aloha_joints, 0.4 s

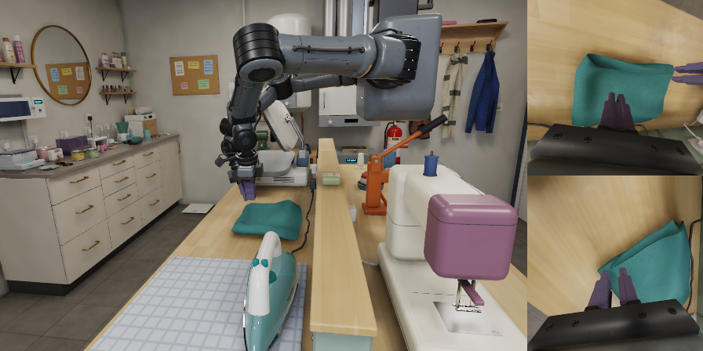R joints 86 10 -124 66 -60 29 72, 488 -94 50, -31 11 -94, -92 22 33, 18. L joints 96 34 -120 109 -49 1 -17, 436 103 122, 0 -25 -97, 0 -97 25, 4. Torso joints 630. Base. Camera 210 1111 452, 17 -95 -25, -99 -17 -3
[1.670, 0.585, -2.087, 1.894, -0.862, 0.013, -0.303, 0.05, 1.504, 0.182, -2.165, 1.156, -1.049, 0.504, 1.265, 0.19, 0.630, 0.000, 0.000, 0.000]

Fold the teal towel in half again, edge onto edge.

[1.671, 0.585, -2.087, 1.894, -0.863, 0.013, -0.303, 0.08, 1.589, 0.317, -2.184, 1.445, -0.923, 0.358, 1.138, 0.34, 0.630, 0.000, 0.000, 0.000]
